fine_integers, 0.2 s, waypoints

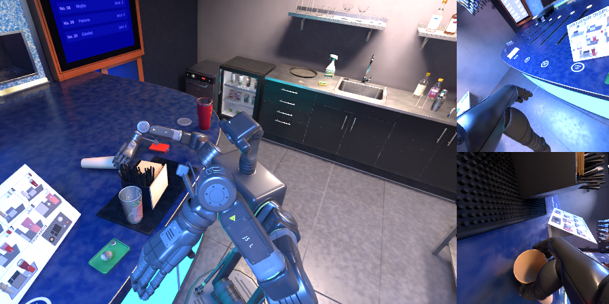R 318 -622 31, 52 -32 -79, 52 85 0, 74, tips 15 5 125, 21 103 125, 4 85 126, -12 85 122, -28 83 109. L 425 269 418, 0 0 -100, -100 0 0, 96, tips 15 12 123, 21 -106 124, 4 -106 125, -13 -107 122, -28 -104 102. Base. Camera 518 572 948, -49 -64 -59, -83 56 7
31794,-62185,3140,6779,24085,-2277,7422,1509,484,12460,2096,10340,12502,425,8471,12557,-1221,8546,12171,-2770,8256,10920,42490,26872,41817,22185,-22172,-17,9600,1506,1199,12309,2109,-10566,12424,398,-10619,12530,-1253,-10691,12154,-2813,-10439,10221,0,0,0

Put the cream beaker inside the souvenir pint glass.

31756,-62138,3185,6776,24067,-2306,5120,1573,2494,12379,2095,9298,12816,386,7878,12457,-1222,8927,12171,-2767,9133,10816,42477,26890,41820,22199,-22189,12,9600,1501,1197,12309,2111,-10564,12424,395,-10618,12530,-1256,-10692,12154,-2815,-10438,10222,28,30,1
